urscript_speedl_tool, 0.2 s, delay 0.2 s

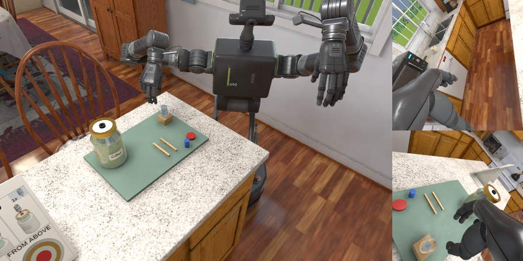R -166 661 918, 0 100 -1, -26 -1 -97, 48, tips 15 16 124, 24 78 125, 6 78 125, -10 40 66, -21 39 60. L 357 455 664, 0 100 0, 12 0 99, 96, tips 15 12 123, 21 -106 124, 4 -106 125, -13 -107 122, -28 -104 102. Base. Camera 832, 0 68 73, 100 0 0

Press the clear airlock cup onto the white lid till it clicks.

speedl(in_tool([0.029, -0.043, 0.087, -0.01, 0.00, -0.67]), a=5) # right
rq_move(128) # right
set_thumb([0.000, 0.000, 0.000]) # right
set_index([0.000, 0.000, 0.000]) # right
set_middle([0.000, 0.000, 0.000]) # right
set_ring([0.000, 0.000, 0.000]) # right
set_little([0.000, 0.000, 0.000]) # right
speedl(in_tool([0.000, 0.000, 0.000, 0.00, 0.00, 0.00]), a=5) # left
rq_move(0) # left
set_thumb([0.000, 0.000, 0.000]) # left
set_index([0.000, 0.000, 0.000]) # left
set_middle([0.000, 0.000, 0.000]) # left
set_ring([0.000, 0.000, 0.000]) # left
set_little([0.000, 0.000, 0.000]) # left
set_base([0.000, 0.000, 0.00])
